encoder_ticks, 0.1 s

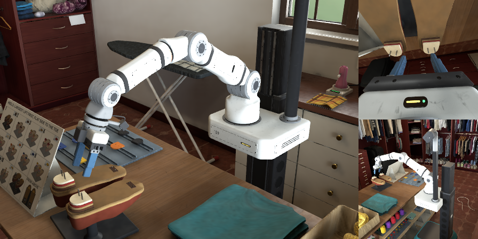R joints -6 52 53 -7 52 16, 853 62 228, 41 -5 -91, 12 99 -1, 63. Torso joints 505. Base. Camera 1305 980 806, -61 -68 -41, -74 68 -2
1980,2641,2650,1967,2635,2230,63,505,0,0,2048

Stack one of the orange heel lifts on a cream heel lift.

2029,2559,2793,2017,2608,2133,63,505,0,0,2048
